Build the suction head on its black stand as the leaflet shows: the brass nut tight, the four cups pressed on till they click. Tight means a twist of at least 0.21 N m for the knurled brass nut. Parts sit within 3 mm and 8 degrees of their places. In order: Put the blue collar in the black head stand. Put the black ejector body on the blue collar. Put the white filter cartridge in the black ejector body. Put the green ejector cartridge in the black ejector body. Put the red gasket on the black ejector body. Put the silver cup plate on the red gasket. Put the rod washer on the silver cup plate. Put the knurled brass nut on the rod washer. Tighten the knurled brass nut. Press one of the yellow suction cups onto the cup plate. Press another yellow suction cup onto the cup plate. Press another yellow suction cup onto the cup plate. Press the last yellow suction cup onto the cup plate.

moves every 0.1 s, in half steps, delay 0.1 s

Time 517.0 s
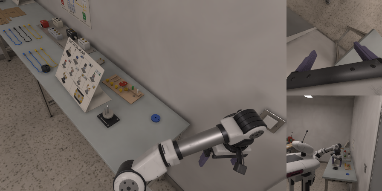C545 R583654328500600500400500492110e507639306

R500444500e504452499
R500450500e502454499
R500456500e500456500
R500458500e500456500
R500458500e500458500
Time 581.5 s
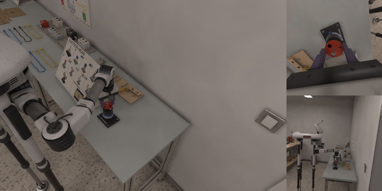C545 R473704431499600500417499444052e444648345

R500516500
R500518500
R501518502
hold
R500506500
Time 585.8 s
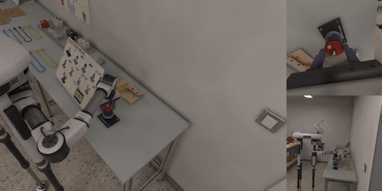C545 R473709431493598516416503445065e439659340

hold
hold
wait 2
R494470496
R486440493500498500509
R473414491501484497500
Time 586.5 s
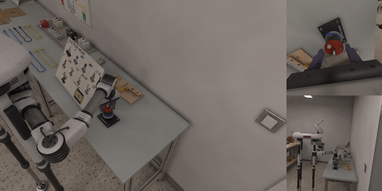C545 R473707430493598517416503445063e438658339

R461404498502468495500
R456400513502452493500e507466508
R453404527503440490500
R453414544503428490500
R455424554502422488500e538450547
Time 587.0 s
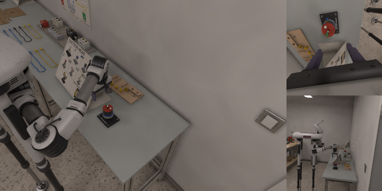C545 R463683432494599516438508422072e439648340

R458436562502420488500e538442554
R459444566505420490500e543460560
R464454568505420490500e538456563
R468462566503420490500e535456566
R470468566503422490500
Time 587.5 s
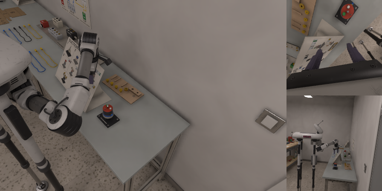C545 R452666448494599513505514401072e449636354

R471472567503422490500
R475476568503420490500
R475478568503420490500e527474575
R476482565503422490500e520472572
R478484565501422491500e523486581
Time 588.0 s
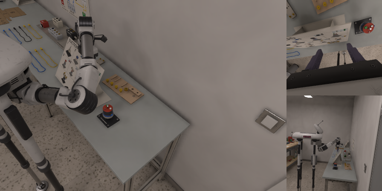C545 R445659465494599510571511430072e459631375

R479490566502420493500
R480492568502420493500e521504586
R481494566502420493500e508484574
R481494566501420491500e503482574
R481496567502420493500
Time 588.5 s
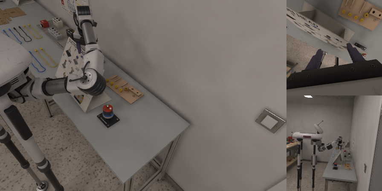C545 R440656484495600507600504502072e465627400

R482500569502420493500
R485502570502422493500e497494574
R484502569502422493500e489482569
R484504569500420496500
R486508572500420496500
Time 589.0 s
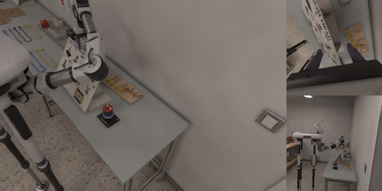C545 R435656502498600505574499567072e464627421

R489514575500420496500e486508579
R489516575500420496500e480494568
R489518575500420496500e477498572
R488522578500420496500
R492530583500420496500
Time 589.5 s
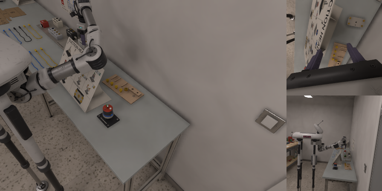C545 R433659520498600503518498598072e461628437

R493536587499420496500
R496544588499420496500e462508573
R499554591499422498500e459508570
R507564588499428498500
R510576584499438498500
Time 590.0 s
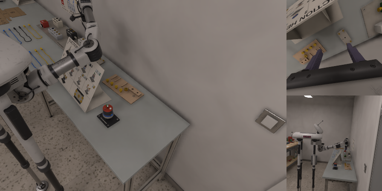C545 R431669542500600500448500586072e452632457

R517584575502454499500
R519588564502472499500
R523584547502488499500
R522574534502496499500
R516544519
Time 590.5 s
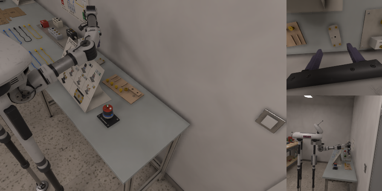C545 R435690560500600499421501561072e444644472

R505516507
hold
hold
hold
Re497478499
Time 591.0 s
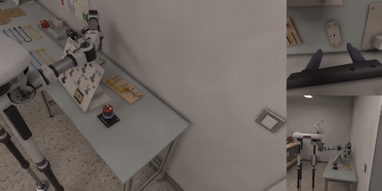C545 R437696563501600500421500561072e443647473

Re494456496
Re488444498
R500498500e485446500
Re480448499
Re477450502
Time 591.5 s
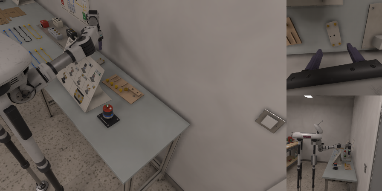C545 R437696563501600500421501561072e440634472

R500498500e475454503
Re474456504
R500498500e470458505
Re466460507
Re464464508
